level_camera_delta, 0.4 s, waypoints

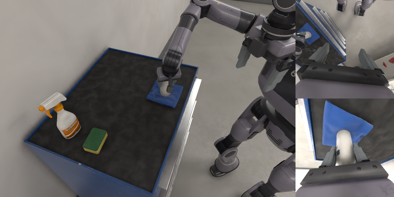R 66 648 668, -6 93 37, -99 0 -16, 53. L 282 368 405, 0 100 0, 39 0 -92, 94. Camera 1595, -2 75 66, 100 3 0

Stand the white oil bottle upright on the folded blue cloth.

R500502500499500499533 L500500500
